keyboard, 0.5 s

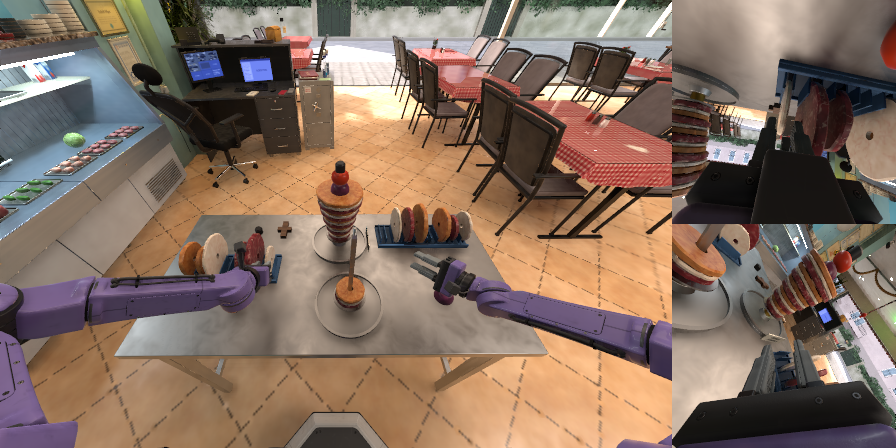R 250 564 409, -68 21 71, 16 -90 41, 28. L -235 606 418, -1 64 77, -100 0 -1, 23. Base. Head 0 45. Camera 718, 0 70 71, 100 0 0

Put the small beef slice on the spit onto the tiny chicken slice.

R> d62 f1 w41 k10 e14 j7
